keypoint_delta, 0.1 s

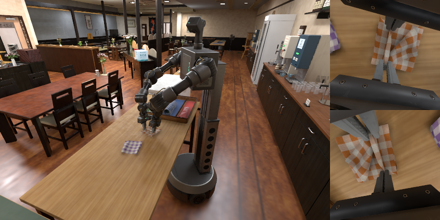R -179 806 1237, 2 100 0, -58 1 -82, 2. L -93 801 1185, -16 98 11, 57 0 82, 11. Base. Camera 841, 0 45 89, 100 0 0

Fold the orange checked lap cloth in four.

R499505499502500503497500496 L501506498496500497501500505 B500500500
